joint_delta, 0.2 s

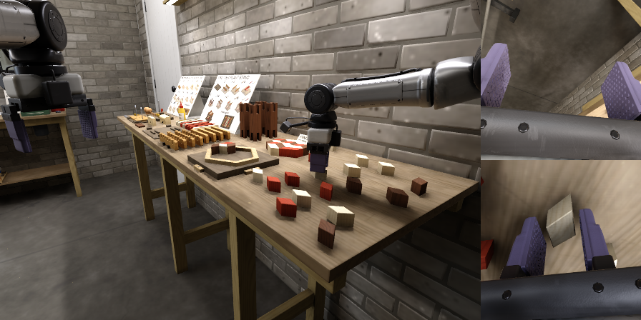R joints -28 14 11 109 17 -83 -15, 212 -367 36, 0 0 -100, 17 -99 0, 36. L joints 39 19 -54 85 41 -96 48, 517 106 178, 0 0 -100, 0 -100 0, 94. Torso joints 775. Base. Camera 0 294 274, 55 -78 -31, -82 -57 -3

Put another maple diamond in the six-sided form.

R500500500500500500500464
